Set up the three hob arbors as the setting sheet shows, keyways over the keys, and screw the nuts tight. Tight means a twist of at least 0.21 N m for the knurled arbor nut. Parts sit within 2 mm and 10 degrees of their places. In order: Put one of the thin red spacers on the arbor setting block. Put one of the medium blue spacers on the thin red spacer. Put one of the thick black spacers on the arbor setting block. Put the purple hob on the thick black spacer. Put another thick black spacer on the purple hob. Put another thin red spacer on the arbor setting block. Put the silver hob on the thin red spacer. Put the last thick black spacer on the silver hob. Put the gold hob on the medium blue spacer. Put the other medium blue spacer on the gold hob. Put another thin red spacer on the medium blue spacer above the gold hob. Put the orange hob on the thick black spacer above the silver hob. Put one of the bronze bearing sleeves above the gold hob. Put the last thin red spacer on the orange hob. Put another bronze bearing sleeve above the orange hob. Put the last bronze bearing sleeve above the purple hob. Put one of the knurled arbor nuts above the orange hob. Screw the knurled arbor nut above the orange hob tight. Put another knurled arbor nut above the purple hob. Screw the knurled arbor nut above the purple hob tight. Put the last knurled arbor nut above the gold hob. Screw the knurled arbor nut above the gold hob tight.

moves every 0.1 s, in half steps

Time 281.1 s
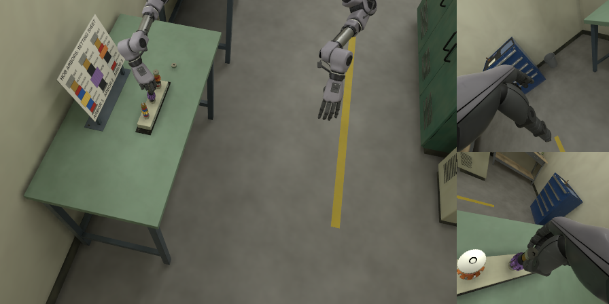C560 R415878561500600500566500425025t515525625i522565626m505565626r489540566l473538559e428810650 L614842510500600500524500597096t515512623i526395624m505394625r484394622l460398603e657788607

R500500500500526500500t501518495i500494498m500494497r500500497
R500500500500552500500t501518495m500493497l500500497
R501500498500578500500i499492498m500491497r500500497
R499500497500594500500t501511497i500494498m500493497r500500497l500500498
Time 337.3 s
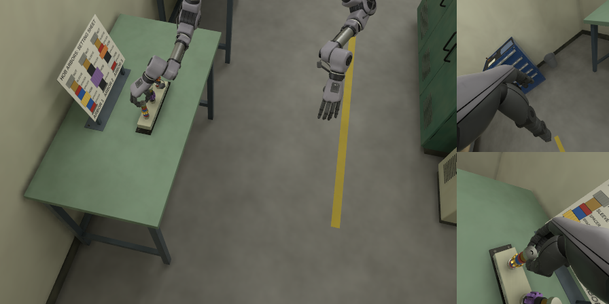C560 R409878537500600499407500464021t512528624i522565626m505562624r488542557l473539553e465824621 L614842510500600500524500597096t515512623i526395624m505394625r484394622l460398603e657788607

R502500494502604501500t508515496i499490497m500496499r500501499l500501498
R501500496502604501500
R500500500502606501500
R501502504503606499500t503514496i499493498m500491497l500501500
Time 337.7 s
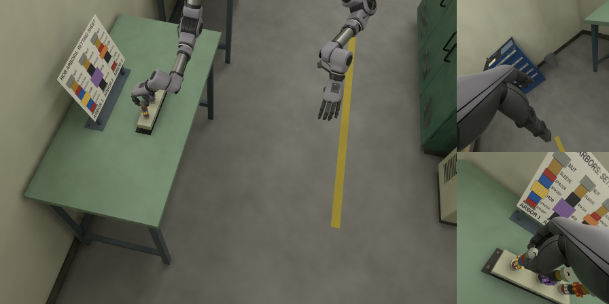C560 R408878536499600498407500536021t518529624i522563625m505566626r488542556l472540551e466818602 L614842510500600500524500597096t515512623i526395624m505394625r484394622l460398603e657788607

R502502507503604497500
R504502508505588497500t500512496i500496498m500489496
R508502509505564497500t500509498i500497499m500491497
R510502507503536497500t499502500i500501500m500497499
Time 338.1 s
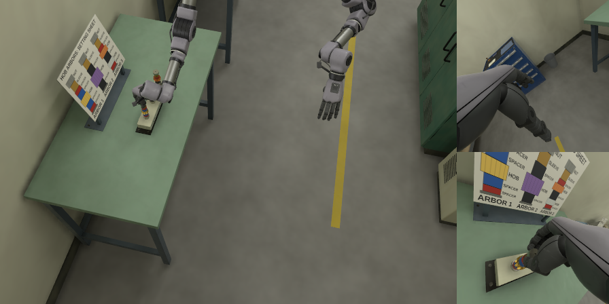C560 R407878536498600499444500583018t518531623i522561624m505567626r488542556l472540551e460805584 L614842510500600500524500597096t515512623i526395624m505394625r484394622l460398603e657788607

Rt500499501i500502501m500500499
Rt500499500m500501500
R507504504i500501500m500501500
Rt499499499m500501500
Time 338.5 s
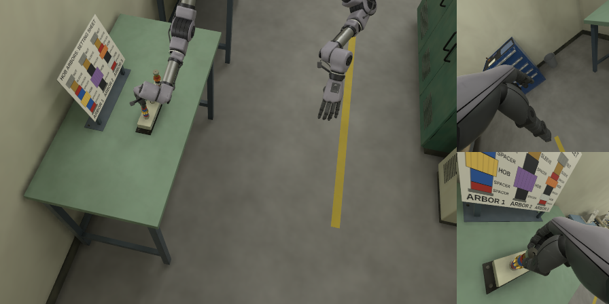C560 R408878536499600499450500587023t519528624i522564625m505568626r488542556l472540551e459804582 L614842510500600500524500597096t515512623i526395624m505394625r484394622l460398603e657788607

Rt499497500i500502500m500503500
Rt498493500i501507500m500505500r500499503l500499502
R503502503501488498500t497492500i501509500r500499505l501498505
R502502501501462498500t497495500r500499505l501498506
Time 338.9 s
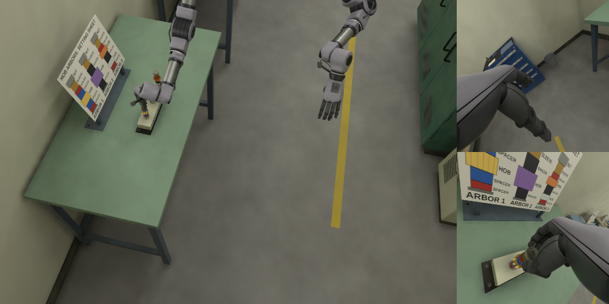C560 R409878537500600500447500585034t517522624i523571625m505572626r488542559l472539553e460805583 L614842510500600500524500597096t515512623i526395624m505394625r484394622l460398603e657788607

R500502500500432500500t498499500i500503500r500499506l500498505
R500502500500402500500i500499500r500499505l500499504
R502500501500394500500t500504500i500497500m500496499r500499504
R501500503499406502500t500505500i500496500m500494499
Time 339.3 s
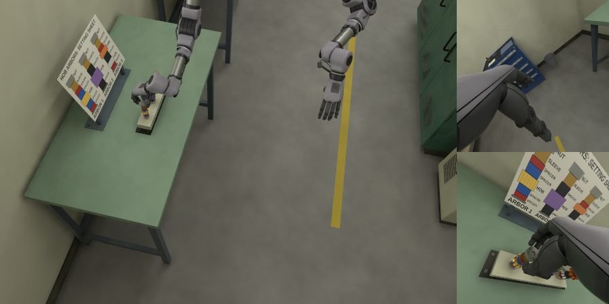C560 R409878537501600500408501538036t515521624i523573625m505573626r489540565l473537559e465817600 L614842510500600500524500597096t515512623i526395624m505394625r484394622l460398603e657788607

R500498500499436502500i500496500
R500500500499466502500t500503500i500496500m500495500
R501500498t500503500i500495500m500496500
Rt500503500i500496500m500496500
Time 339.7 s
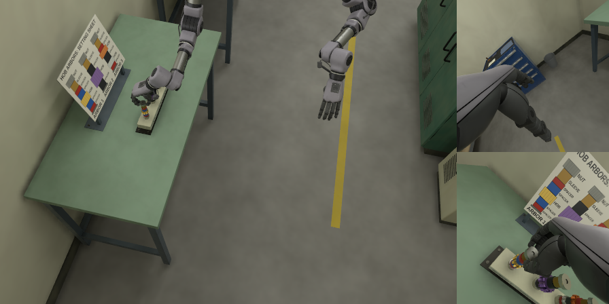C560 R409878537499600500401499510027t515525624i522568625m505566625r489540566l473537559e467821609 L614842510500600500524500597096t515512623i526395624m505394625r484394622l460398603e657788607

Rt500498500i500495500m500501500
Rt500503499i500498499m500498499
R500500500501506498500t501517496i499493498m500492497r500500498l500500498
R500500500501514498500t503529490i499487495m500486494r500500497
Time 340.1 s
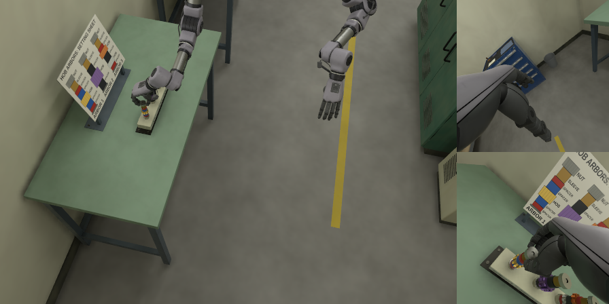C560 R409878537500600500401500513023t515527624i522566625m505565625r489540565l473537558e467821608 L614842510500600500524500597096t515512623i526395624m505394625r484394622l460398603e657788607

R500500500500524500500t503532487i499484494m500484493l500500497
R500500500499534502500t504531488i499483495m500483493r500500497
R500500500500540500500r500500497l500500498
R499500502500542500500l500500498
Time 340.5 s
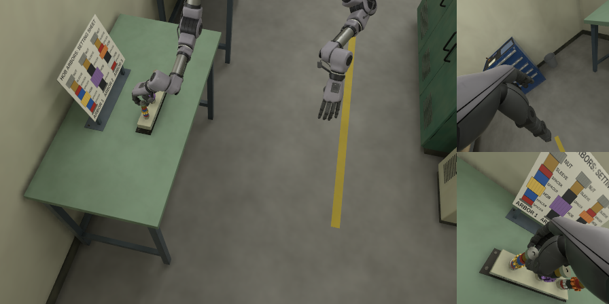C560 R409878536500600500407500537021t511528624i522564625m505565625r489540561l473537556e466818602 L614842510500600500524500597096t515512623i526395624m505394625r484394622l460398603e657788607

R499500502500542500500r500500497l500500498
R501500503501544498500t509531488i499486495l500500498
R501500503503544499500
R503500503503544499500t512531488r500501498l500501498
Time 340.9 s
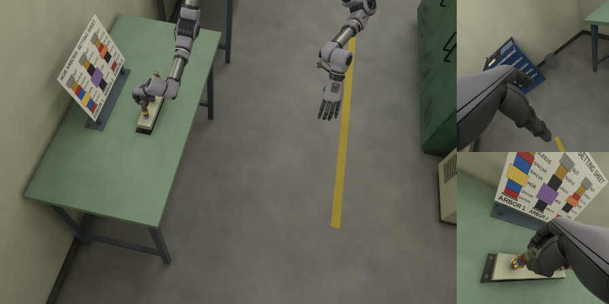C560 R408878536500600500423500563021t509528623i522563625m505565625r489540558l473537554e464813593 L614842510500600500524500597096t515512623i526395624m505394625r484394622l460398603e657788607

R503500505500544500500
R503500505500544500500
R504500506501542498500t514532487m500482492r500501499l500501499
R503500503501534498500
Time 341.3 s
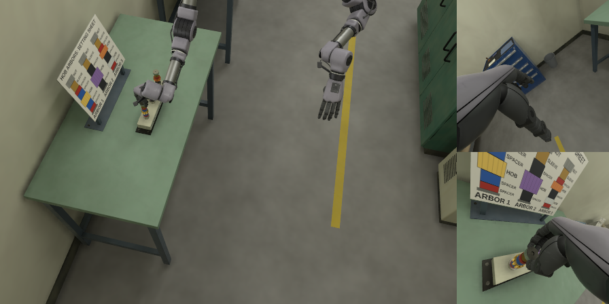C560 R409878537500600500444500583020t511528624i522565625m505562624r488542557l473539552e461807585 L614842510500600500524500597096t515512623i526395624m505394625r484394622l460398603e657788607

R500500500500524500500
Rt513532487i499483494m500487494r500501499l500501499
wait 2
Rt508518495i499490497m500493497
Rt501502500i500499500m500499500
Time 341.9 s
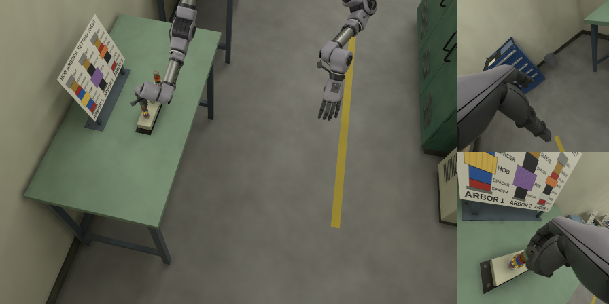C560 R409878537500600500449500586021t511528624i522565625m505563625r488543556l472540551e460804583 L614842510500600500524500597096t515512623i526395624m505394625r484394622l460398603e657788607

Rt500499500i500501500m500501500r500499501
hold
Rt501500500i500501500
Rt501500500i500501500m500501500
Rt501496500i500504500m500504500
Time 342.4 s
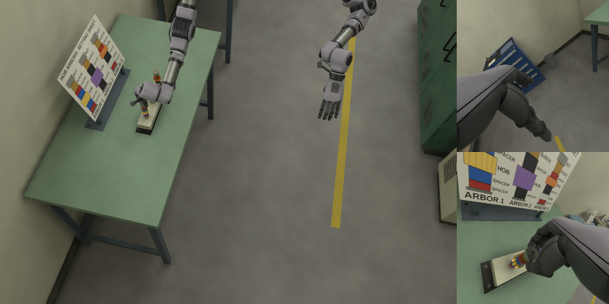C560 R409878537500600500450500587025t510526624i522567625m505565625r488542557l472540551e459804582 L614842510500600500524500597096t515512623i526395624m505394625r484394622l460398603e657788607

R498500499500498500500t504493500i501508500m500509500r500499504l500499504
R500500500500478500500t505494500i501506500m500509500r500499505
R500500500500454500500t504497500i500503500m500505500r500498506l500499505
R504502501501428498500t502500500m500501500r500499506l500499505
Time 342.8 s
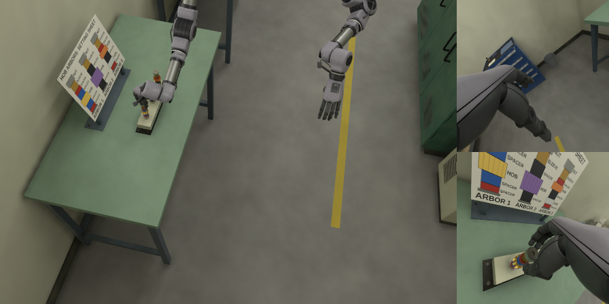C560 R409878537500600500437500577039t514520624i523574625m505574625r489540561l473539555e461808587 L614842510500600500524500597096t515512623i526395624m505394625r484394622l460398603e657788607

R500502500500414500500t501503501i500498500l500499505
R502502501500418500500t500505501i500495500m500496501r500500503
R502500501499436502500i500495500m500496500
R501498498499464502500t500505500i499495500m500495500
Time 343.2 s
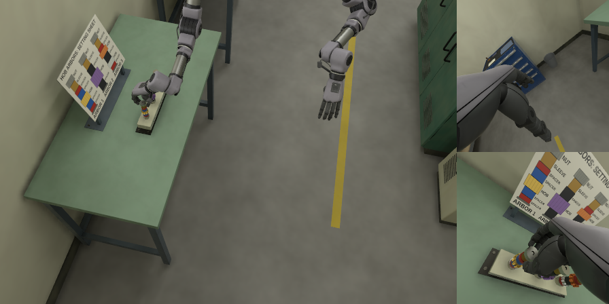C560 R409878537500600500406500533031t515524625i523570625m505571626r489540566l473538560e466818602 L614842510500600500524500597096t515512623i526395624m505394625r484394622l460398603e657788607

Rt500506500i499495500m500494500
R500502500498498499500t500506500i499495500
Rt500500499i499494500m500495500
Rt501507498i500496499m500497499
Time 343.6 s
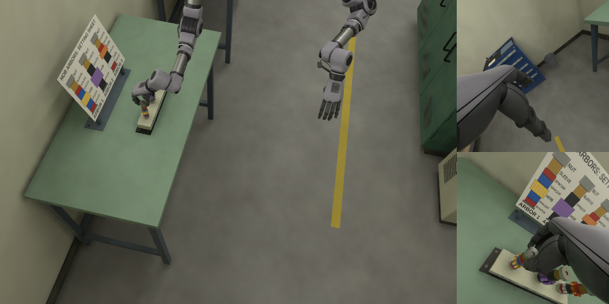C560 R409878537500600500404500527025t515526625i522566626m505566626r489540566l473538560e466819604 L614842510500600500524500597096t515512623i526395624m505394625r484394622l460398603e657788607

R500502500500502500500t502521494i499491497m500492497r500501498l500500498
R503500499500510500500t504533488i499486495m500487494r500500497
R500500500500520500500t504536486i499484494m500486493l500500497
R500500500500530500500i499482494m500484493r500500497
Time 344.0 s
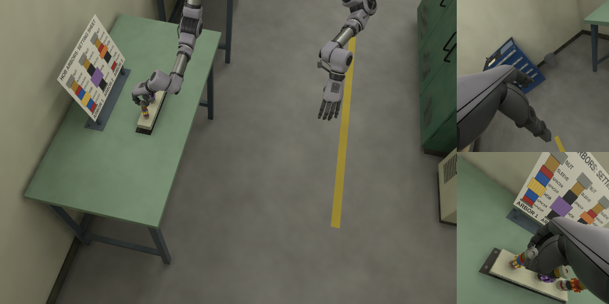C560 R409878537500600500406500534021t515528624i522565625m505565625r489540563l473538558e466818602 L614842510500600500524500597096t515512623i526395624m505394625r484394622l460398603e657788607

R500500500500538500500r500500497l500500498
R499500502500540500500l500500498
R499500502501542498500t507534486r500500497l500500498
R501500503503542499500
